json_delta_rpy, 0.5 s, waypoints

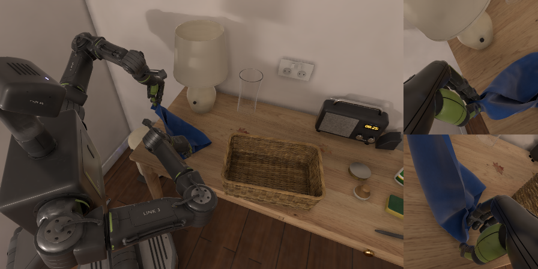R 380 140 52, -8 13 -99, 97 25 -5, 31, tips 15 24 124, 21 70 125, 4 70 125, -13 70 122, -28 71 109. L 359 288 228, -14 -14 -98, -70 -68 20, 0, tips 15 -32 124, 21 -48 125, 5 -47 125, -13 -47 122, -28 -49 109. Camera 263 -506 863, 23 64 -73, 93 -36 -3

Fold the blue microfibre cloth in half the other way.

{"right": {"position": {"x": 9.7, "y": 8.9, "z": -4.7}, "rotation": {"roll": 5.0, "pitch": 1.4, "yaw": -11.8}, "grip": 0.17, "thumb": {"thumb_x": 0.3, "thumb_y": 6.8, "thumb_z": -0.7}, "index": {"index_x": 0.0, "index_y": -2.5, "index_z": 0.0}, "middle": {"middle_x": 0.0, "middle_y": -1.5, "middle_z": 0.5}, "ring": {"ring_x": 0.0, "ring_y": -6.5, "ring_z": 0.0}, "little": {"little_x": 0.0, "little_y": -5.5, "little_z": 0.0}}, "left": {"position": {"x": 0.0, "y": -0.2, "z": -0.1}, "rotation": {"roll": -0.1, "pitch": 0.0, "yaw": 0.0}, "thumb": {"thumb_x": 5.1, "thumb_y": -40.5, "thumb_z": -20.3}, "index": {"index_x": -2.9, "index_y": 22.7, "index_z": -12.6}, "middle": {"middle_x": -0.4, "middle_y": 11.4, "middle_z": -6.5}, "ring": {"ring_x": 0.0, "ring_y": 0.1, "ring_z": 0.0}, "little": {"little_x": -0.4, "little_y": -0.5, "little_z": 0.0}}}
